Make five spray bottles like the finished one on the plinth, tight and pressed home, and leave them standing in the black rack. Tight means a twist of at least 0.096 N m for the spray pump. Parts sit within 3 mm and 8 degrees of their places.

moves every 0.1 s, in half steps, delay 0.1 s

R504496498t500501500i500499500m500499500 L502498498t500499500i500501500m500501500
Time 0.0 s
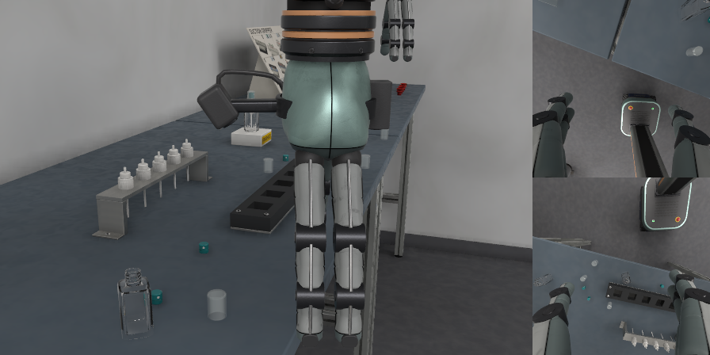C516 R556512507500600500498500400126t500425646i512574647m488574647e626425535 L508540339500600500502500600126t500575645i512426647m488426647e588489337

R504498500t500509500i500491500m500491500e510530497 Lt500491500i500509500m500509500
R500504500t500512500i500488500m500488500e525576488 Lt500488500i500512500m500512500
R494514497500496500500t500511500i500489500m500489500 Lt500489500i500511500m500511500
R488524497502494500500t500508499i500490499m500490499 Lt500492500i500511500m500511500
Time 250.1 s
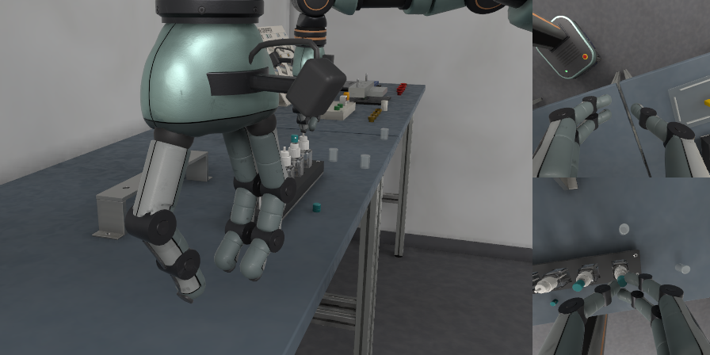C516 R518547513499600507540494592000t500490645i512512647m488502644e598481515 L491534328500600500436500423026t500522646i512479646m488479647e568493318

R502506500
hold
hold
R502504498
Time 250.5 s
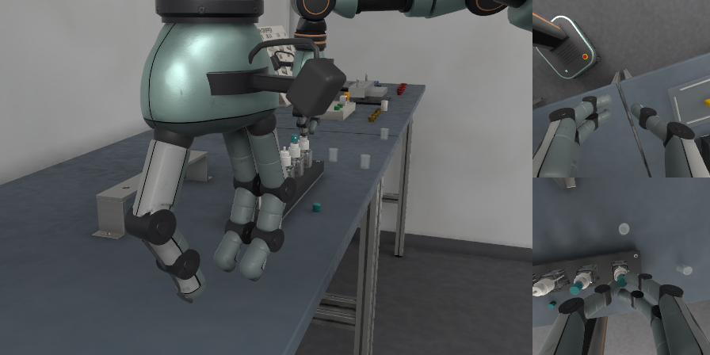C516 R518549513498600507540494592000t500490645i512512647m488502644e598482514 L491534328500600500436500423026t500522646i512479646m488479647e568493318

R502508498t500508497i500487495m500497499
R502508500t500509497
R502504500
R502498500i500487495m500498499
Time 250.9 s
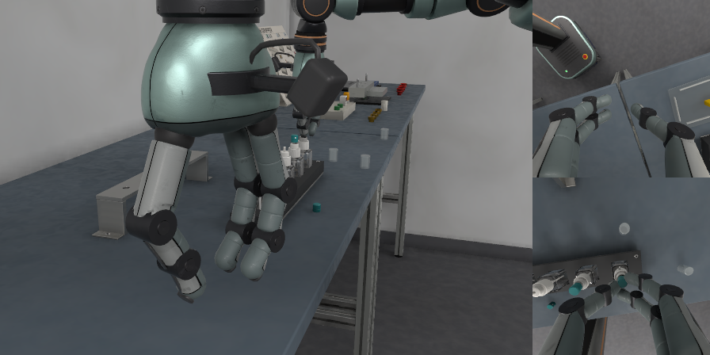C516 R518550513498600507540494592000t500491645i512512646m488501644e598482514 L491534328500600500436500423026t500522646i512479646m488479647e568493318

R502494500
R502490500
R502488500t500509496i500485494m500497499
hold
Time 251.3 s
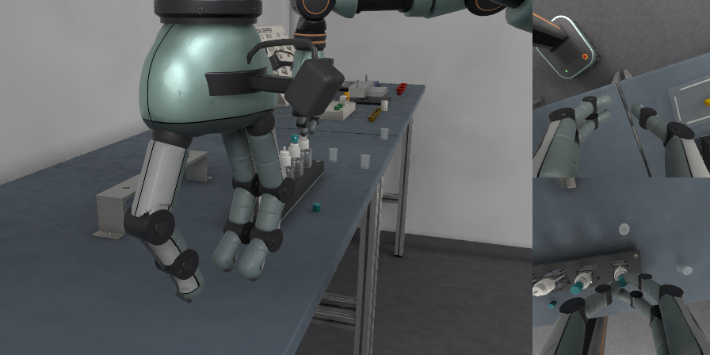C516 R518548513499600507540494592000t500490645i512512647m488500644e598481515 L490534328500600500436500423026t500522646i512479646m488479647e568493318

hold
hold
hold
R500504500t500507497i500489496m500498499
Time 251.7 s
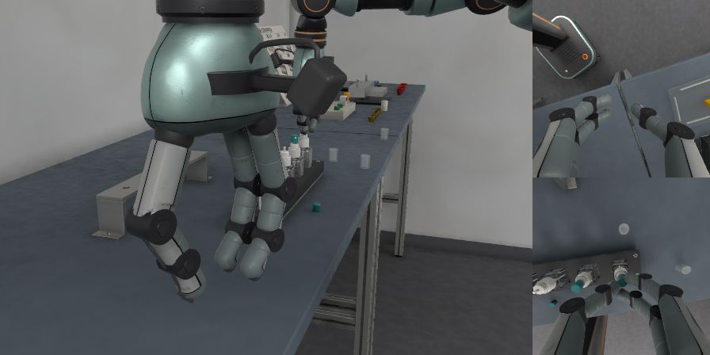C516 R518548513499600507540494592000t500490645i512512647m488500644e598481515 L491534328500600500436500423026t500522646i512479646m488479647e568493318

R502508500t500502499i500496499m500499500
R502506498t500499500i500501500m500501500
Rt500498500i500502500m500502500
Rt500497500i500503500m500504500
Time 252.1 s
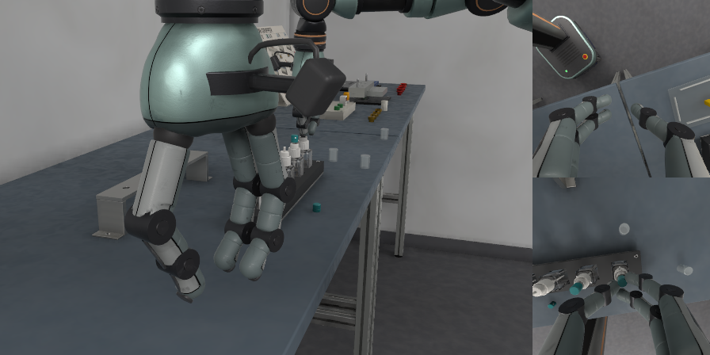C516 R518549513498600507540494592001t500489645i512514647m488500644e598482514 L491534328500600500436500423026t500522646i512479646m488479647e568493318

Rt500496500i500504500m500505500
Rt500491500i500508500m500514502
Rt500493500i500505499m500514502
Ri500501499m500512502
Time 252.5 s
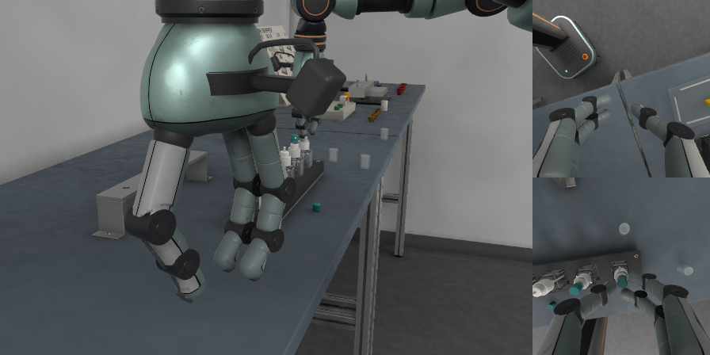C516 R518549513499600507540494592018t500481645i512520647m488512645e598482514 L491534328500600500436500423026t500522646i512479646m488479647e568493318

R502496500i500499500m500507501
R502490500
R502480498
R503470488498502500500
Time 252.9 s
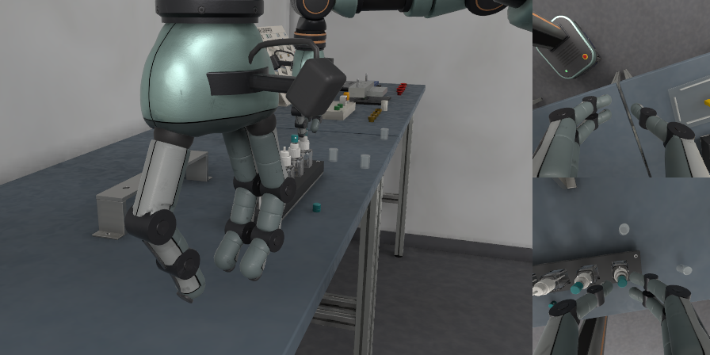C516 R518548513498600507540494592022t500480645i512520647m488518646e598482515 L491534328500600500436500423026t500522646i512479646m488479647e568493318

R504468472498506500500
R505488440498510500500
R506512410496514500500
R506530390496516502500
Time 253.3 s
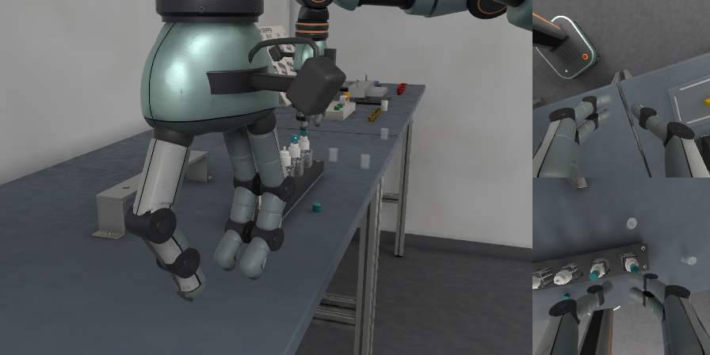C516 R519545504499600505545496589022t500480645i512519647m488518646e599483513 L491534328500600500436500423026t500522646i512479646m488479647e568493318

R506538388496516502500
R508546388496518500500
R508550392496518500500
R507552402496514500500
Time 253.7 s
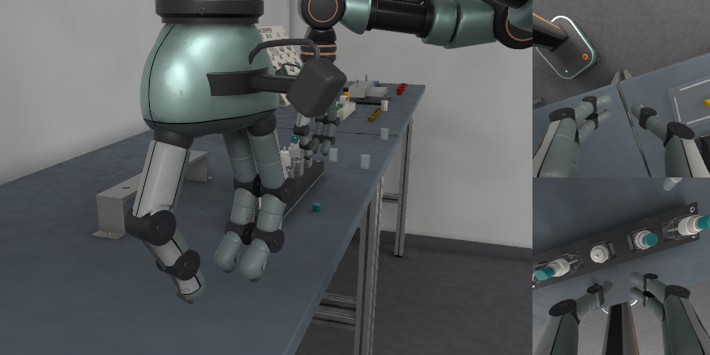C516 R520553481499600502556498583022t500480645i512519647m488518646e600496483 L491534328500600500436500423026t500522646i512479646m488479647e568493318

R508552414496512500500
R505540442498508500500
R505530468498506500500
R503516490
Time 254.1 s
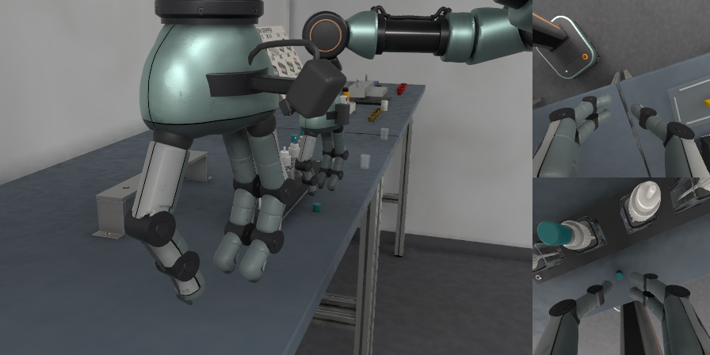C516 R521563465500600500562500579022t500480645i512519647m488518646e600498460 L491534328500600500436500423026t500522646i512479646m488479647e568493318

hold
hold
R502498500
R502500500
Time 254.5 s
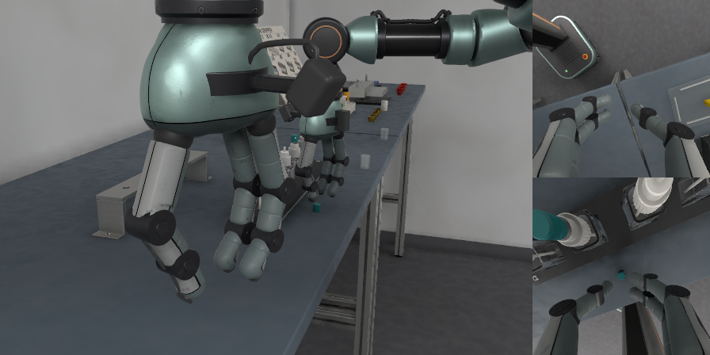C516 R521565464500600500562500578022t500480645i512519647m488518646e600498459 L491534328500600500436500423026t500522646i512479646m488479647e568493318

R502510500
R502520502
R502524502
R502524502
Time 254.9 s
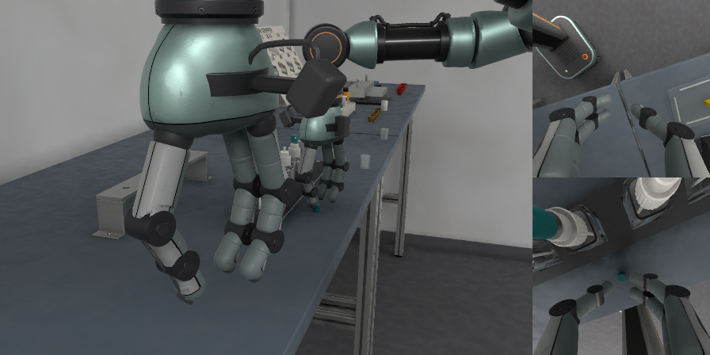C516 R521568464500600500562500578022t500480645i512519647m488518646e600498459 L491534328500600500436500423026t500522646i512479646m488479647e568493318

R502514502
R502504500
hold
hold
Rt500504500i500495500m500497500
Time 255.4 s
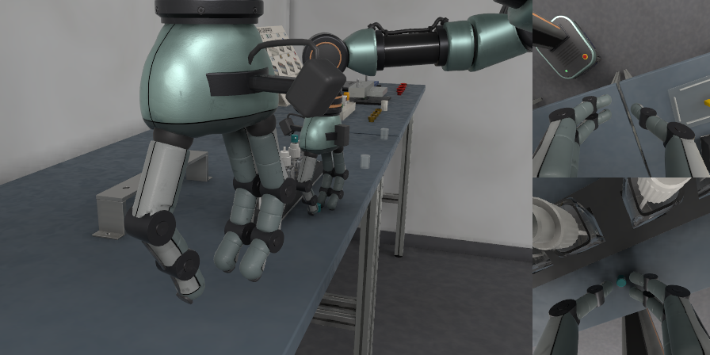C516 R521571464500600500562500578022t500480645i512519647m488518646e599498460 L491534328500600500436500423026t500522646i512479646m488479647e568493318

Rm500496500
Rt500505500i500494499
Rt500505500i500494499m500496500
Rt500504500i500495500m500496500
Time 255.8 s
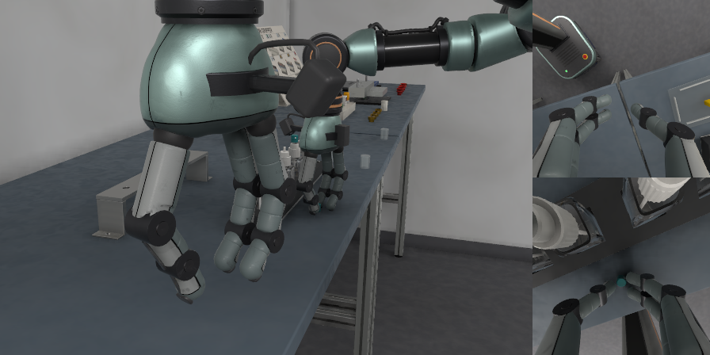C516 R521571464500600500562500578014t500484645i512514647m488515646e599498460 L491534328500600500436500423026t500522646i512479646m488479647e568493318

Rt500504500i500496500m500496500
Rt500499500i500501500m500496500
Rt500499500m500496500
Rm500496501
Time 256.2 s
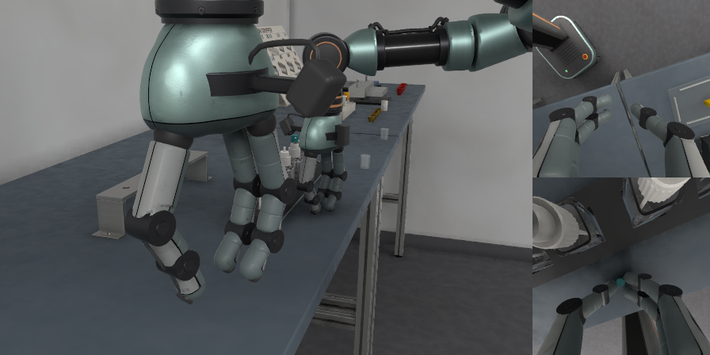C516 R521570464500600500562500578009t500486646i512512647m488511646e599498460 L491534328500600500436500423026t500522646i512479646m488479647e568493318

Rm500496500
Rm500495500
Rt500504499i500497500m500498499
Rt500504500m500497500
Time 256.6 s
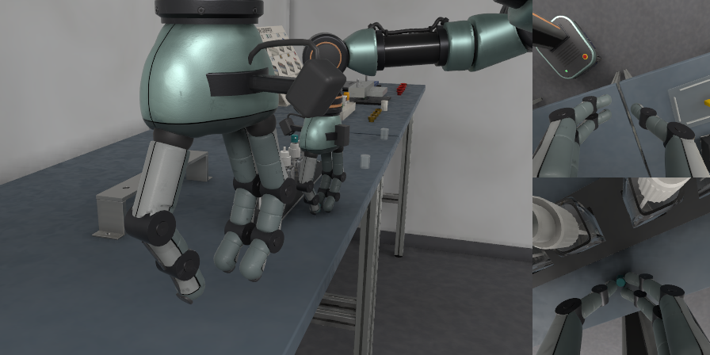C516 R521571464500600500562500578007t500486646i512513646m488506647e599498460 L491534328500600500436500423026t500522646i512479646m488479647e568493318

Rt500505500i500495500
Rt500502499i500498499m500498499
Rt500505497i500495497m500496498
Rt500508495i500492496m500494497
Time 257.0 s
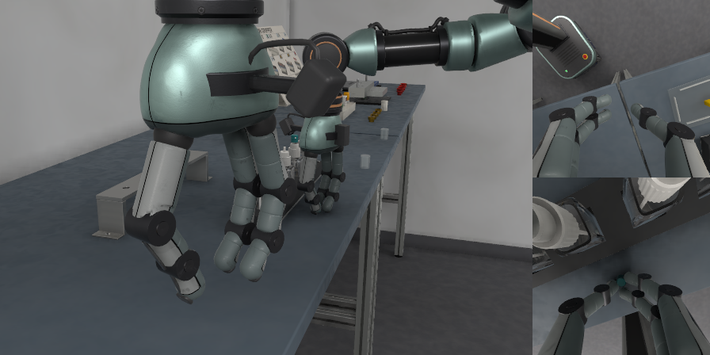C516 R521570464500600500562500578003t500488646i512512647m488503646e599498460 L491534328500600500436500423026t500522646i512479646m488479647e568493318

hold
R502496502t500507497i500491497
R502490500t500506498
R500480502
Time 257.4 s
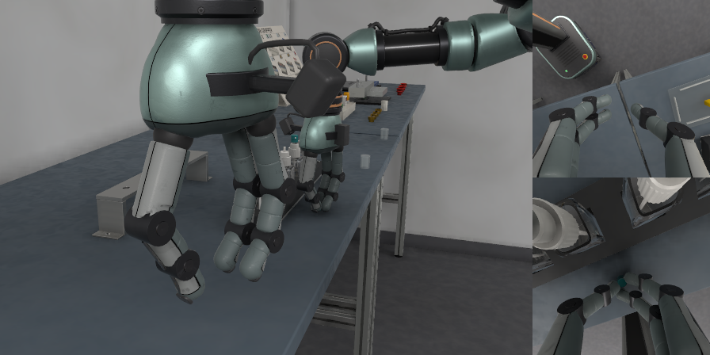C516 R521570464500600500562500578000t500490644i512512647m488500644e599498460 L491534328500600500436500423026t500522646i512479646m488479647e568493318

R495460512
R486442525
R472426542
R463416557
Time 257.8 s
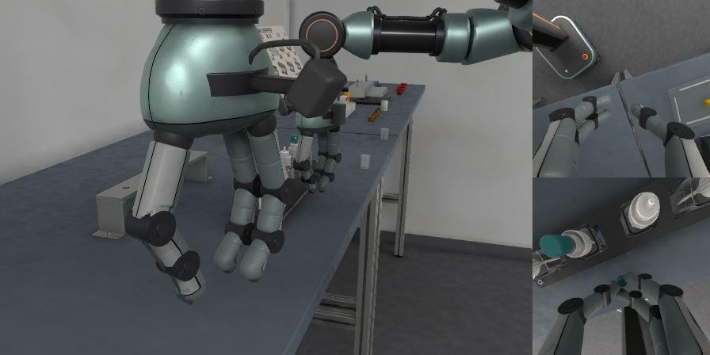C516 R519561467500600500562500578000t500490644i512512647m488500644e599498462 L491534328500600500436500423026t500522646i512479646m488479647e568493318

R460420563
R460430563
R472458548
R481482530
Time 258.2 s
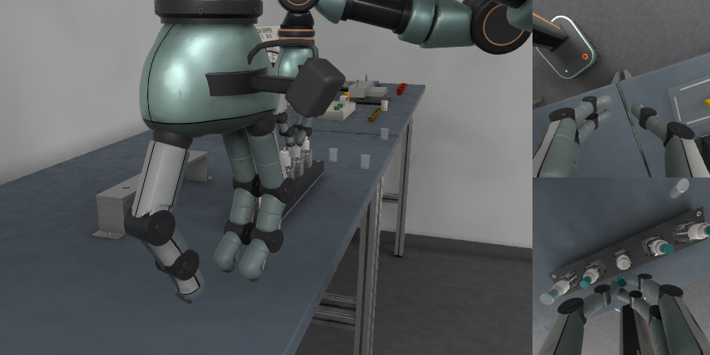C516 R510545480500600500562500578000t500490644i512512647m488500644e590498478 L490534328500600500436500423026t500522646i512479646m488479647e568493318

R493494513
hold
hold
hold
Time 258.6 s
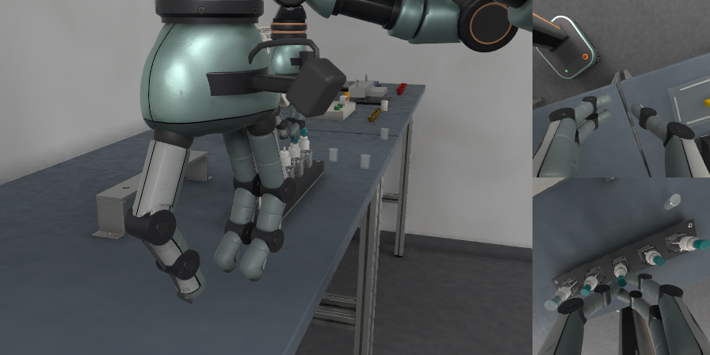C516 R508544483500600500562500578000t500490644i512512647m488500644e587497483 L491534328500600500436500423026t500522646i512479646m488479647e568493318

hold
hold
R502500500i500490496m500498499
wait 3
R502502498504500500500
R502504496512500499500
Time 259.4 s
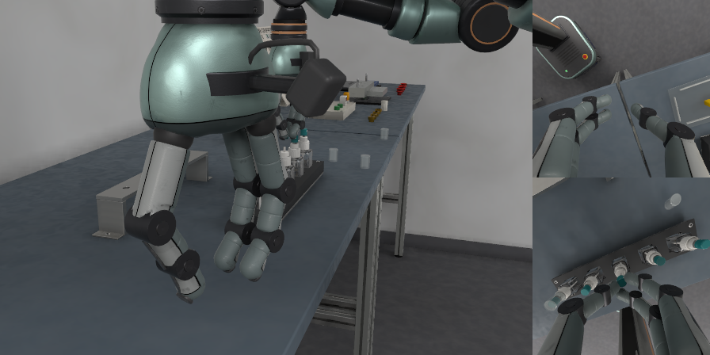C516 R508544483500600500562500578000t500489644i512512647m488500644e587497483 L491534328500600500436500423026t500522646i512479646m488479647e568493318

R502508496514500499500
R500508498
R502510500
R502510502
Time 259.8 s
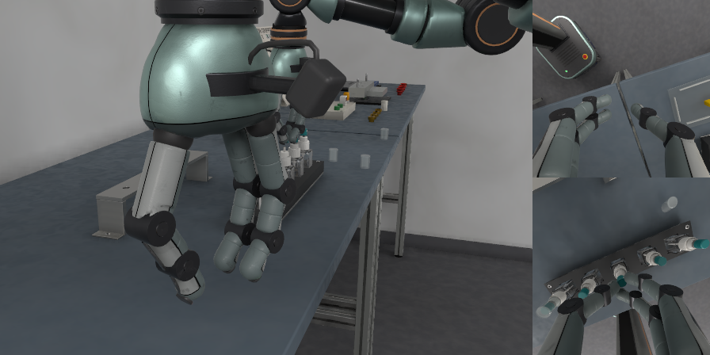C516 R508546482500600507562494578000t500489644i512512647m488500644e587499477 L491534328500600500436500423026t500522646i512479646m488479647e568493318

R502512502
R502510500
R502506500
hold
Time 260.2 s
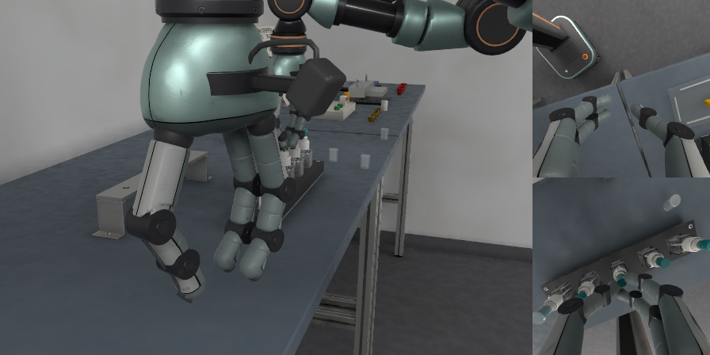C516 R508549482500600507562494578000t500489644i512512647m488500644e587499476 L491534328500600500436500423026t500522646i512479646m488479647e568493318

hold
hold
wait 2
R502504500t500507497i500488495m500496498
R502510500t500508497
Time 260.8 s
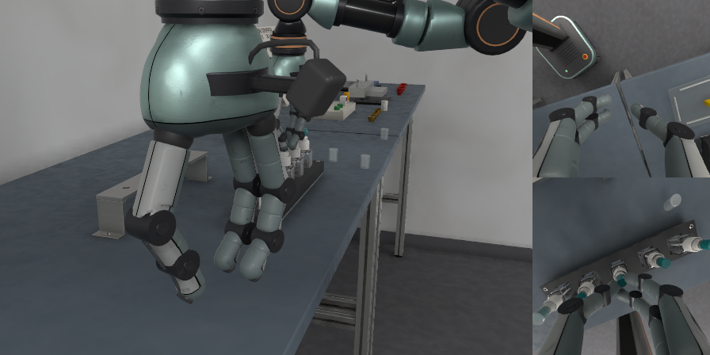C516 R508549482500600507562494578000t500489644i512512646m488500644e587499476 L491534328500600500436500423026t500522646i512479646m488479647e568493318

Rt500509497i500487495m500496498
hold
R502500500
R502494500
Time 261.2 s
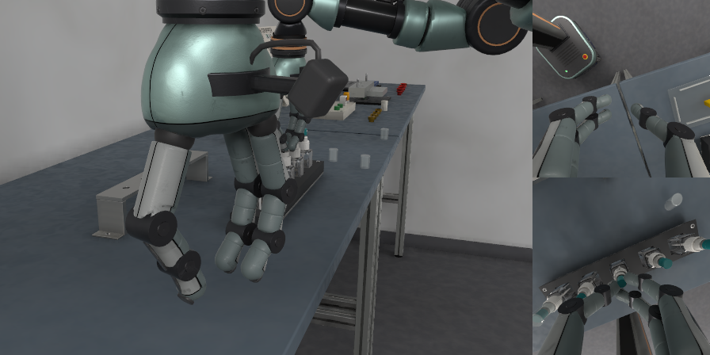C516 R508549482500600507562494578000t500490645i512512646m488499644e587499476 L491534328500600500436500423026t500522646i512479646m488479647e568493318

R502490502
R502488502
hold
hold
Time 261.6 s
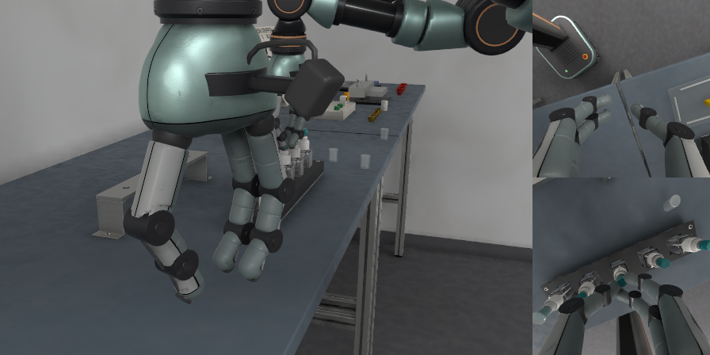C516 R508548483500600507562494578000t500490645i512512646m488499644e587499477 L490534328500600500436500423026t500522646i512479646m488479647e568493318

hold
hold
hold
hold
hold
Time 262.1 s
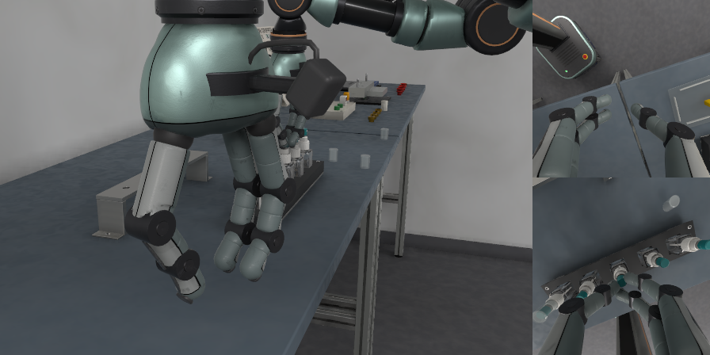C516 R508548482500600507562494578000t500490645i512512646m488499644e587499477 L491534328500600500436500423026t500522646i512479646m488479647e568493318

R502504500t500505498i500493497m500498499
R502508500t500499500i500499500m500499500
R502506500t500498500i500502500m500502500
R502502500t500497500i500503500m500503500
Rt500497500i500504500m500505500
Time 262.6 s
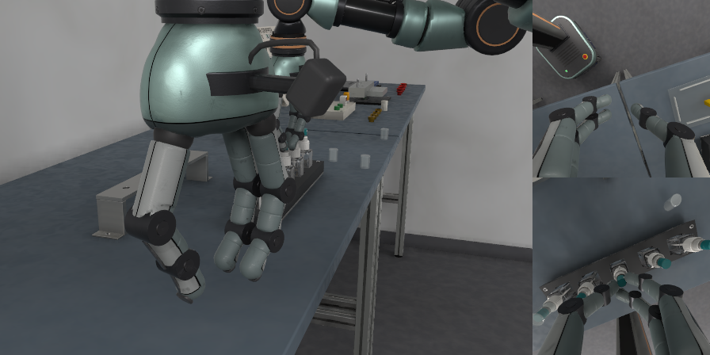C516 R508549482500600507562494578001t500488645i512513647m488499644e587499476 L491534328500600500436500423026t500522646i512479646m488479647e568493318

Rt500492500i500508500m500514501
Rt500494500i500506500m500516502
Ri500502500m500514502
hold
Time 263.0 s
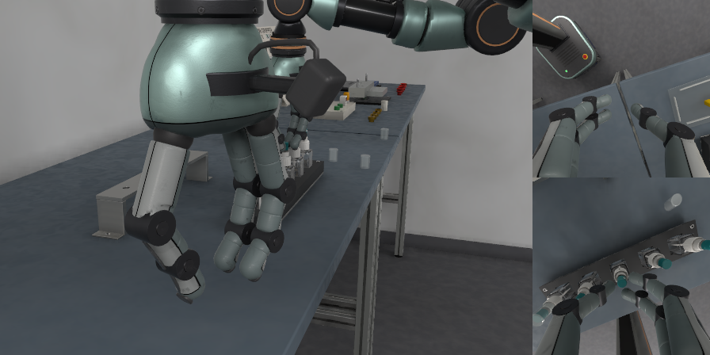C516 R508549482500600507562494578016t500482645i512519647m488510645e587499476 L491534328500600500436500423026t500522646i512479646m488479647e568493318

R502494500t500497500i500501500m500506501
R502486500
R500476504
R495466510
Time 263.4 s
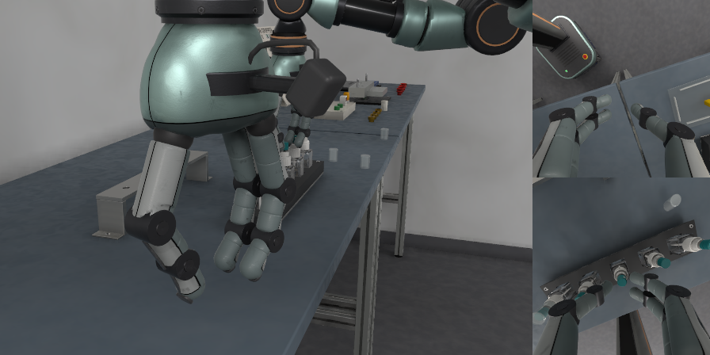C516 R508548482500600507562494578024t500479645i512520647m488519646e587499476 L491534328500600500436500423026t500522646i512479646m488479647e568493318

R481472530498500500500m500501500
R465494557
R457516580496500500500
R462530593494500501500
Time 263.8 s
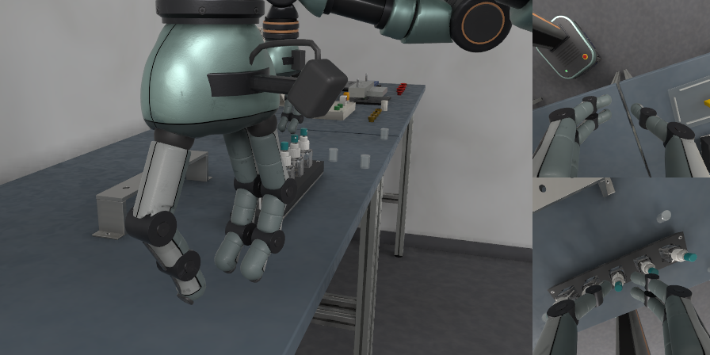C516 R502544491500600506562495578026t500478645i512521647m488521646e580496489 L491534328500600500436500423026t500522646i512479646m488479647e568493318

R475536600494500501500
R491540602496500502500
R506542595496500502500
R514542586
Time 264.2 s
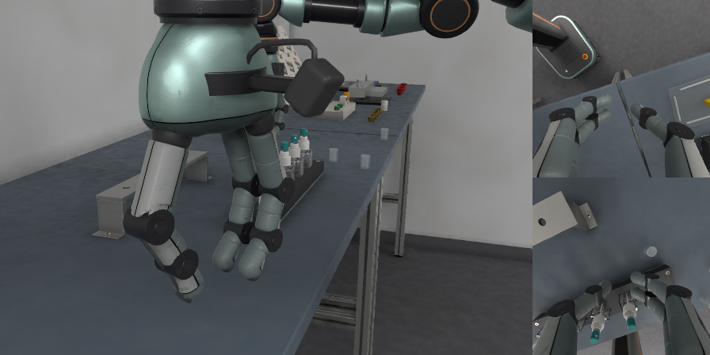C516 R497552509501600502562498578026t500478645i512521647m488521646e577491501 L490534328500600500436500423026t500522646i512479646m488479647e568493318

R516538568498500502500
R512532541
R507518517
R504506504
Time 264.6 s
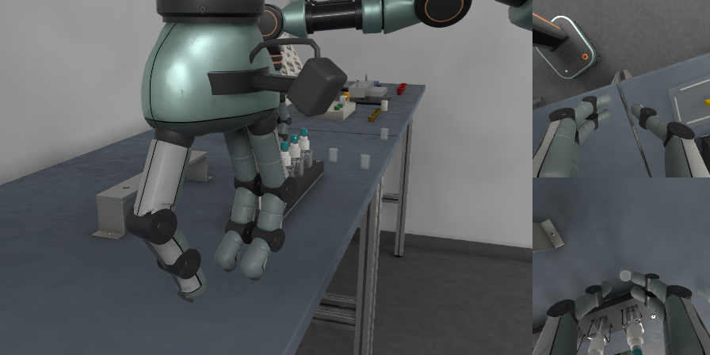C516 R500560524500600500563500578026t500478645i512521647m488521646e577487508 L491534328500600500436500423026t500522646i512479646m488479647e568493318

hold
hold
hold
hold
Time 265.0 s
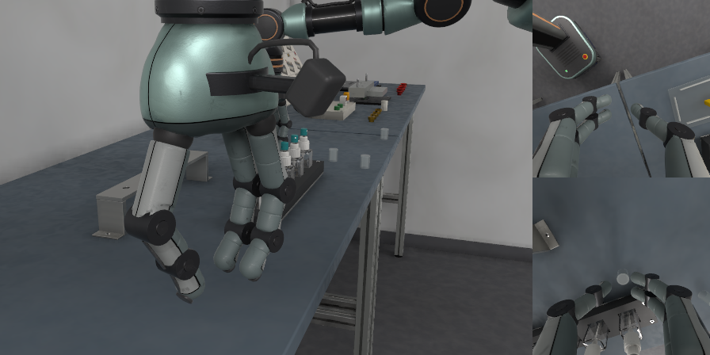C516 R500561524500600500563500578026t500478645i512521647m488521646e577487508 L491534328500600500436500423026t500522646i512479646m488479647e568493318

hold
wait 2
R502504498
R502512498
R500522500
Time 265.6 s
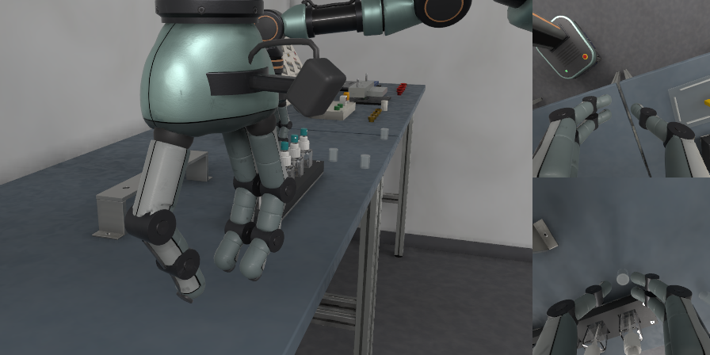C516 R500562524500600500563500578026t500478645i512521647m488521646e577487508 L491534328500600500436500423026t500522646i512479646m488479647e568493318

R502530500
R502526498
R502516498
R502506500
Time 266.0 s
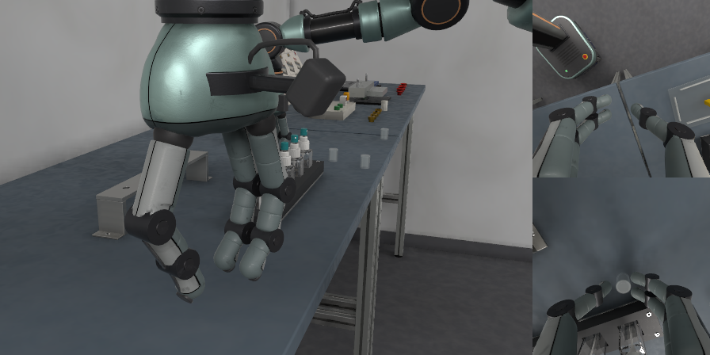C516 R500568524500600500563500578026t500478645i512521647m488521646e575488505 L490534328500600500436500423026t500522646i512479646m488479647e568493318

hold
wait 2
Rt500504500i500494500m500495500
hold
Rt500504500m500495500
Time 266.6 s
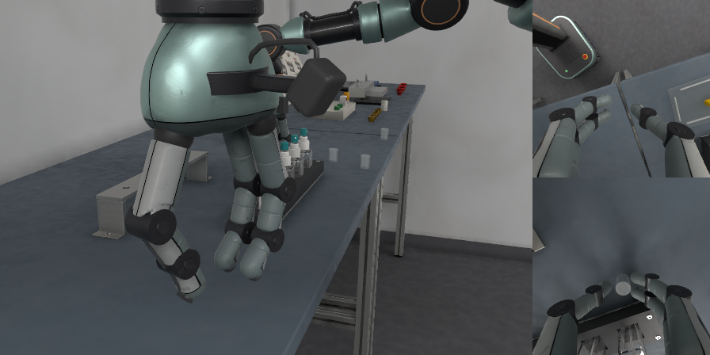C516 R500568524500600500563500578025t500478645i512520647m488520646e574488505 L491534328500600500436500423026t500522646i512479646m488479647e568493318

Rt500504500i500494500m500495500
Rt500504500i500494500m500495500
Rt500504500i500494500m500495500
Rt500501500i500498499m500499500
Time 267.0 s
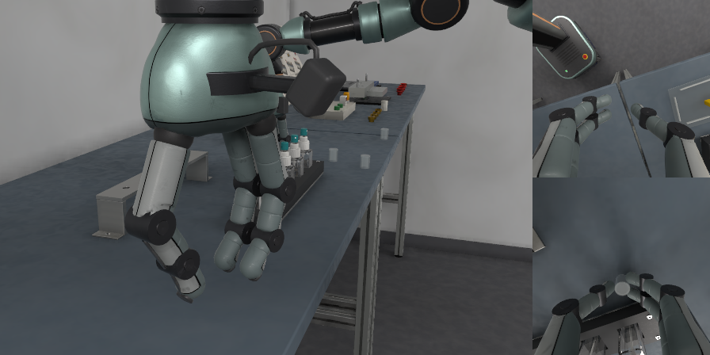C516 R500568524500600500563500578014t500483645i512514647m488514647e574488505 L491534328500600500436500423026t500522646i512479646m488479647e568493318

Rt500506497i500495497m500496498
Rt500512495i500491496m500492496
Rt500516493i500488495m500489495
R500494498t500514494
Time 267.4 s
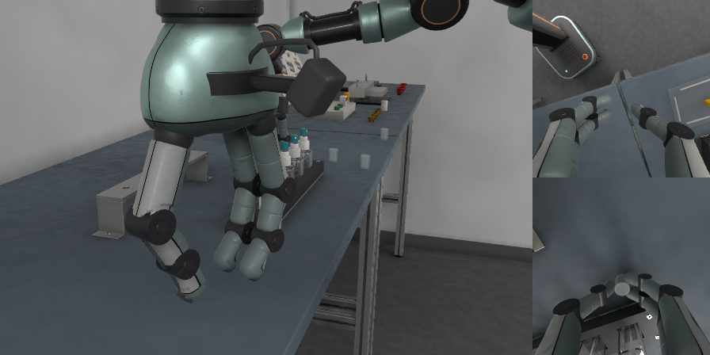C516 R500568524500600500563500578011t500484645i512512646m488513646e575488505 L491534328500600500436500423026t500522646i512479646m488479647e568493318

R500484498m500489496
R503470488
R503454468
R503442440
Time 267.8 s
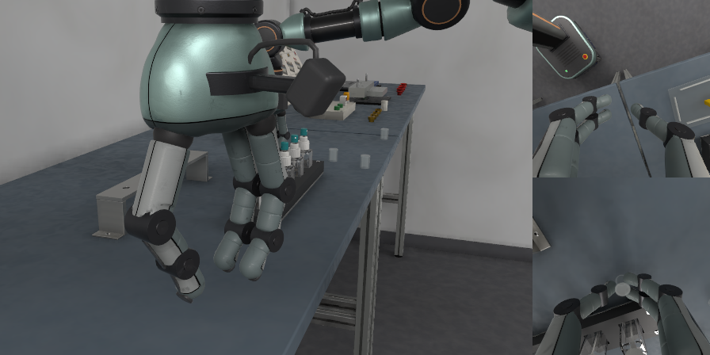C516 R500565523500600500562500578010t500485645i512511646m488513646e576488506 L490534328500600500436500423026t500522646i512479646m488479647e568493318

R504434412
R506432392
R504436386
R505442382
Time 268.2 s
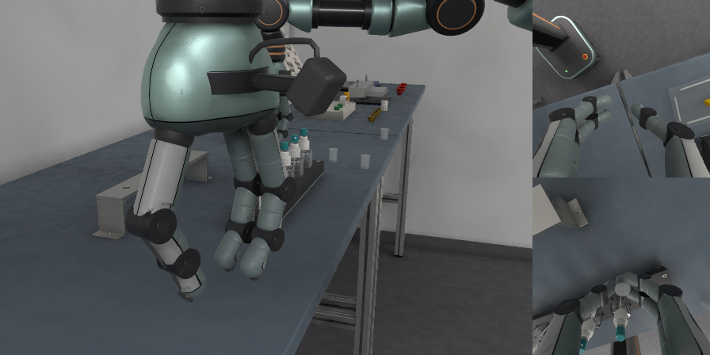C516 R500552507499600501562500578010t500485645i512511646m488513646e580491501 L491534328500600500436500423026t500522646i512479646m488479647e568493318

R503446382
R504456386
R504466390
R504482410
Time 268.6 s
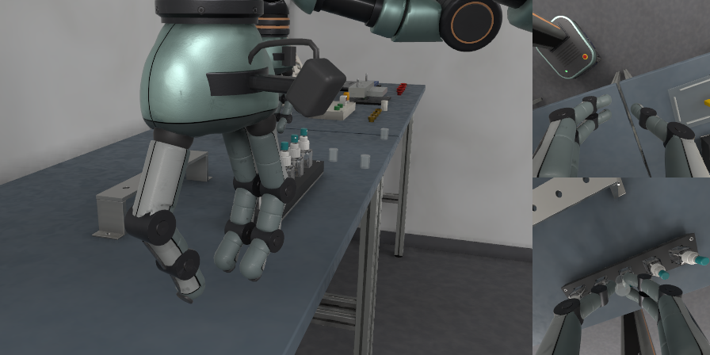C516 R501541482499600500562500578010t500485645i512511646m488513646e580498480 L491534328500600500436500423026t500522646i512479646m488479647e568493318

R503500444
R502512474
R503508494
hold
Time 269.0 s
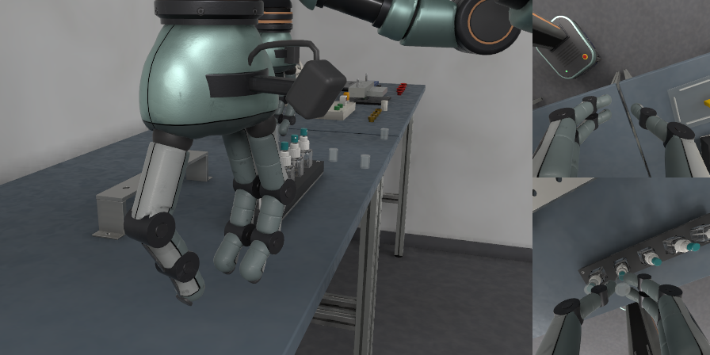C516 R501540468500600501562500578010t500485645i512511646m488513646e579499463 L491534328500600500436500423026t500522646i512479646m488479647e568493318

hold
hold
hold
hold
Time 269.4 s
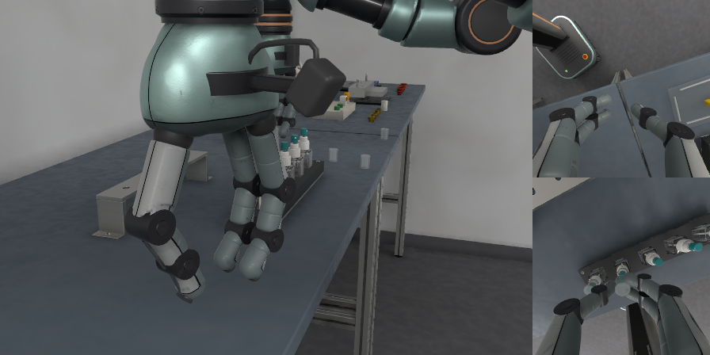C516 R501541468500600500562500578010t500485645i512511646m488513646e579499463 L491534328500600500436500423026t500522646i512479646m488479647e568493318

R502502502
R501506506
R501510506
R502510502
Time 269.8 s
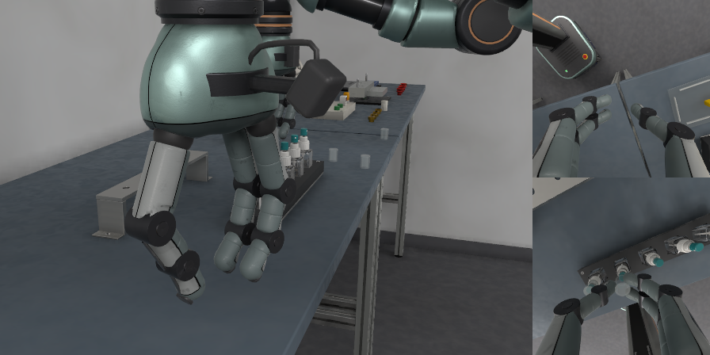C516 R501541468500600500562500578010t500485645i512511646m488513646e579499463 L491534328500600500436500423026t500522646i512479646m488479647e568493318

R502510500
R502510500
R502510500
R504510500
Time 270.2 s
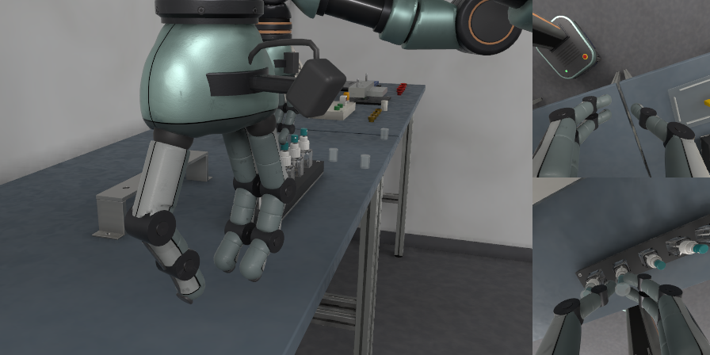C516 R501544468500600500562500578010t500485645i512511646m488513646e580499464 L491534328500600500436500423026t500522646i512479646m488479647e568493318

R502510500
R502510500
R502510500
R502512500
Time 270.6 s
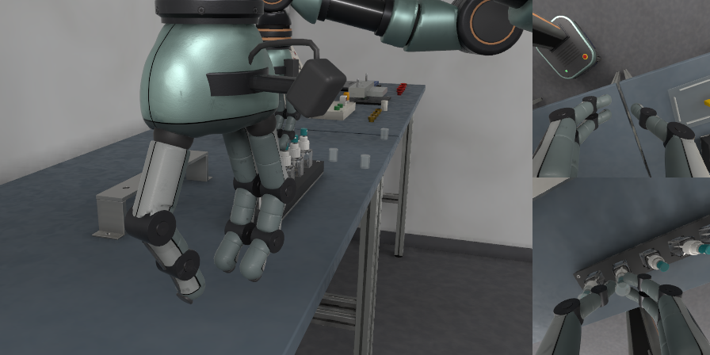C516 R501546468500600500562500578010t500485645i512511646m488513646e580499464 L491534328500600500436500423026t500522646i512479646m488479647e568493318

R502510500
R502510500
R504508502
hold
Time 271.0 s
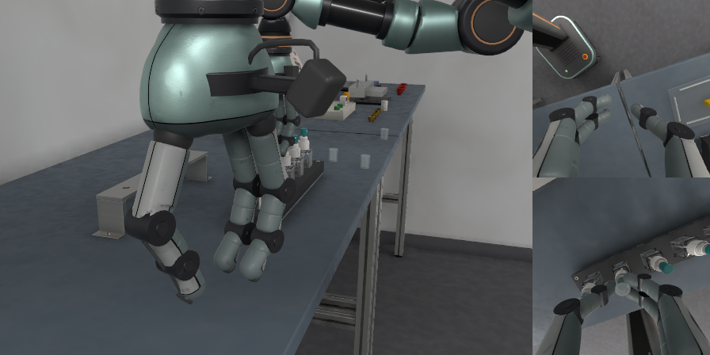C516 R501549468500600500562500578010t500485645i512511646m488513646e581499464 L491534328500600500436500423026t500522646i512479646m488479647e568493318

hold
hold
hold
hold
R500500502
